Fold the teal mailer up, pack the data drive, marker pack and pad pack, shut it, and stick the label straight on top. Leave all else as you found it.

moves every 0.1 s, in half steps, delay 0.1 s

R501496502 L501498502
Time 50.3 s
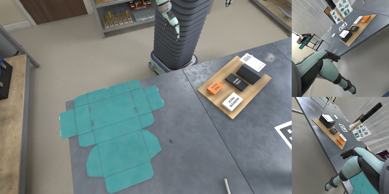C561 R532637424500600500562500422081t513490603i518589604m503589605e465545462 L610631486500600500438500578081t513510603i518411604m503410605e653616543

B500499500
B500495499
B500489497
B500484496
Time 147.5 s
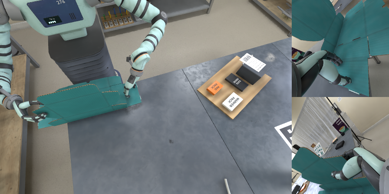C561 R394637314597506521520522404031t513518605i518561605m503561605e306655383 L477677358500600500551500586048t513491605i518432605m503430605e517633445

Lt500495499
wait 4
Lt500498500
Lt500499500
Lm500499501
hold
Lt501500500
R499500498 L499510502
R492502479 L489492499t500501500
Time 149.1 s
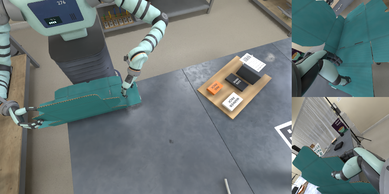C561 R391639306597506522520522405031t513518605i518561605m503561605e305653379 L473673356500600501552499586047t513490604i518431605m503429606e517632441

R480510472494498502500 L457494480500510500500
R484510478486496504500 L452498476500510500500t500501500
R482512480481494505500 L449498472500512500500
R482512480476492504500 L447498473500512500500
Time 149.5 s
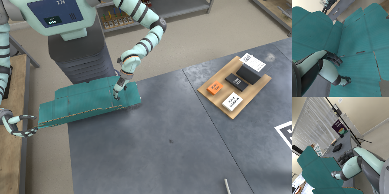C561 R387641299597509523522517404031t513518605i518561605m503561606e307653376 L463672351500600502557499582047t513490604i518431605m503430605e514634432

R485512481476492504500 L445496471500512500500
R486512485477492506500 L447496471500512500500
R486512487479492506500 L447498473498510501500e465516456
R487512489478492504500 L450498476498510501500
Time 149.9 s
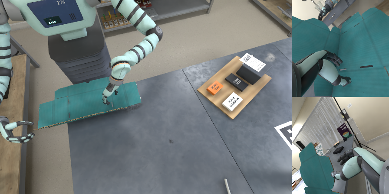C561 R383645295595517527528501404031t513518605i518561605m503561606e311653373 L452672344501600502565498576048t513491604i518431605m503430605e508637420

R489512490478492504500 L456498477500510500500
R494512493481492505500 L461500479500508500500
R497512497483494505500 L464506483498506501500
R498510499483494505500 L469516486
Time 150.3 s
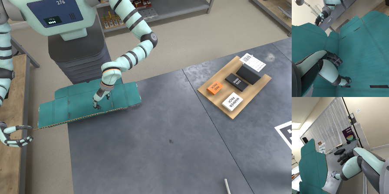C561 R380649292592524530534487407031t513518605i518561605m503561606e314652371 L441672338501600502570498571048t513491604i518431605m503430605e501638411

R498508501485494504500 L474524488
R500504500490496503500 L486516493
hold
hold
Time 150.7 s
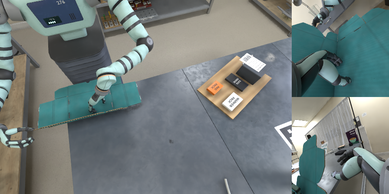C561 R380651291590530531538478410031t513518605i518561605m503561606e316652369 L436677335501600502571498570047t513491604i518431605m503431605e496641408

hold
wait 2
R499496504 L502500501
hold
R501496504
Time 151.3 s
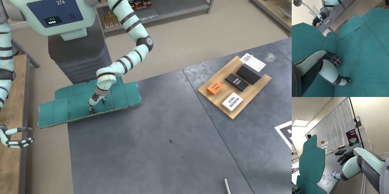C561 R380651292590530531538478410031t513518605i518561605m503561606e316652369 L436677335500600501571499570048t513491604i518431605m504430605e496641408

hold
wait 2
L501504502
L501508502
L503508503
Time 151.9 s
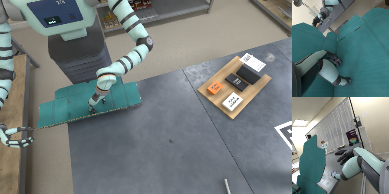C561 R380651292590530531538478410031t513518605i518561605m503561606e316653370 L436677335500600501571499570047t513491604i518431605m504430605e496641408

L503510503502500499500
Lm500499501
hold
hold
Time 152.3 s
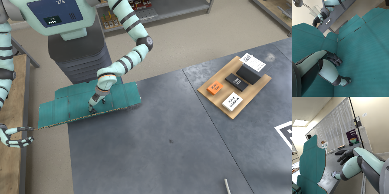C561 R380651292590530531538478410031t513518605i518561605m503561606e316652369 L436677335499600501571500570047t513491604i518431605m504431605e496641409

L503512503i500499501
hold
Lm500499502
hold
L501512502
R502498499498500501500t500503500i500497500m500496500
R501498498488494503500t500505500i500495500m500494500 Lm499498501
